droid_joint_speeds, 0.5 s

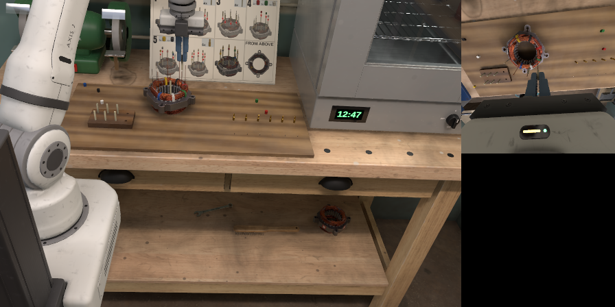R joints 25 29 95 0 56 -25, 565 -231 195, 0 0 -100, 2 -100 0, 4. Torso joints 569. Base. Camera -548 -306 767, 77 -6 -63, -1 -100 7

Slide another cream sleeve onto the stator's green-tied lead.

[0.00, 0.02, 0.01, 0.00, -0.03, 0.00, 1.00, 0.000, 0.000, 0.000, 0.000]
